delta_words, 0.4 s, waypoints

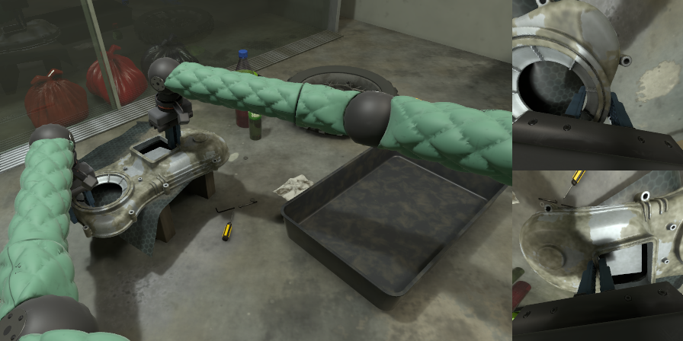R -246 620 900, -8 99 7, -69 -1 -72, 9. L -450 680 688, 0 100 0, -69 0 -72, 39. Camera 870, -2 63 78, 100 3 0

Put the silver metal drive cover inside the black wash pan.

R left 1 near 1 tipaway 0 close 8 L right 2 up 1 away 2 tipaway 0 close 39
